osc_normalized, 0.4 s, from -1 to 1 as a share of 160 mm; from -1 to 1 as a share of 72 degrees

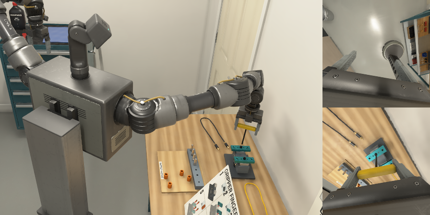R 596 -538 217, 0 0 -100, 15 -99 0, 89. L 346 530 445, 0 0 -100, 0 -100 0, 110. Base. Camera -740 -729 1201, 74 37 -57, 48 -87 6

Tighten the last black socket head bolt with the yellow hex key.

[-0.087, -0.049, 0.065, -0.001, 0.001, 0.614, -0.44, 0.000, 0.000, 0.000, 0.000, 0.000, 0.000, -1.00, 0.000, 0.000, 0.000]
